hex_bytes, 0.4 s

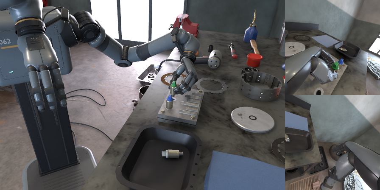R -216 302 508, 0 100 0, 43 0 -90, 96, tips 17 -13 122, 29 106 124, 6 107 125, -18 107 121. L 124 470 812, -63 64 -43, -56 1 83, 16, tips 16 -29 123, 25 -63 125, 6 -62 124, -13 -41 59. Camera 556, 0 53 85, 100 0 0

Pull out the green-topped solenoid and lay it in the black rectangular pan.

7FF8008008008008010008008008008008008008008008008008008008537FA7BB800800800FC080380E80A8008008008008008007FF7F37ED
